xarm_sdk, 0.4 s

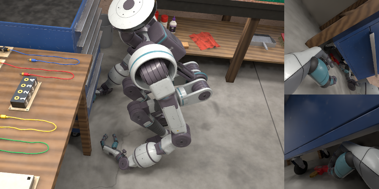R 523 -321 42, 47 78 -40, 83 -24 50, 2, tips 20 42 153, 29 55 149, 5 75 154. L 372 37 82, -17 -99 -1, -97 16 17, 34, tips 21 -31 153, 30 -85 155, 6 -85 155. Base. Camera 506 1203 1734, -20 -67 -72, -98 21 7
right.set_servo_cartesian([523.3, -320.7, 41.7, 128.8, -49.8, 117.5])
right.set_gripper_position(16)
right.move_thumb(20.4, 42.4, 153.0)
right.move_index(28.8, 55.1, 148.5)
right.move_middle(4.5, 75.1, 154.5)
left.set_servo_cartesian([372.0, 36.6, 81.8, 92.6, -80.2, -12.1])
left.set_gripper_position(240)
left.move_thumb(21.2, -31.2, 153.1)
left.move_index(30.1, -85.2, 154.8)
left.move_middle(5.6, -85.1, 154.9)
base.move(0.0, 0.0, 0.0)

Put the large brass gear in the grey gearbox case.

right.set_servo_cartesian([506.2, -310.2, 41.4, 129.0, -49.8, 117.5])
right.set_gripper_position(0)
right.move_thumb(15.5, 63.9, 145.0)
right.move_index(29.5, 54.7, 148.4)
right.move_middle(6.4, 55.1, 144.5)
base.move(0.1, 0.1, 0.0)
